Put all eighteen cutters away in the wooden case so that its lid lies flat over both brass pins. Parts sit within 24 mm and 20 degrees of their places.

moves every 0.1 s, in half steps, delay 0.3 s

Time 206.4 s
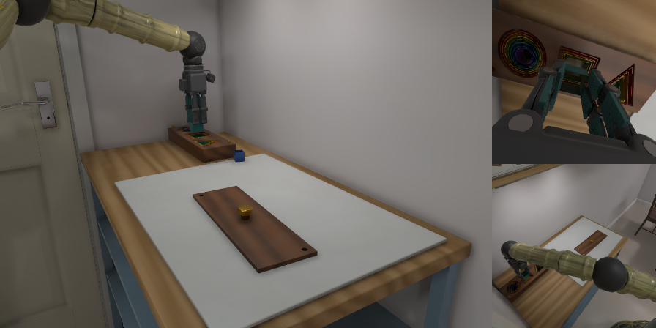C519 R456569559500600500549500413035e373482477

R502502497
hold
R500500500
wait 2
R502512501
R502526504
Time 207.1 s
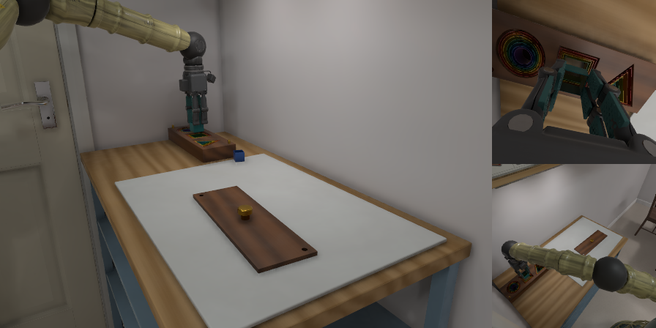C519 R457569558500600500549500413035e373482477

R502532504
R501530503
R498526499
R498524499
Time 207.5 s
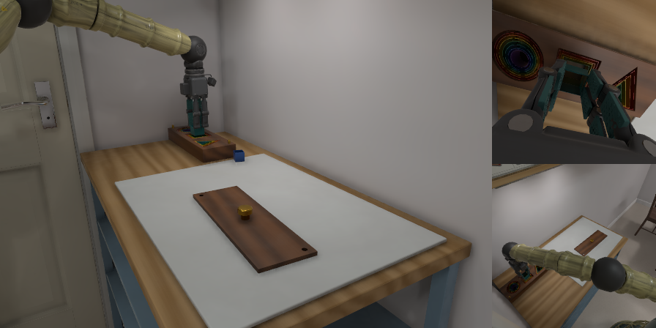C519 R457573559500600500549500413035e374483477

R500516500
hold
hold
hold
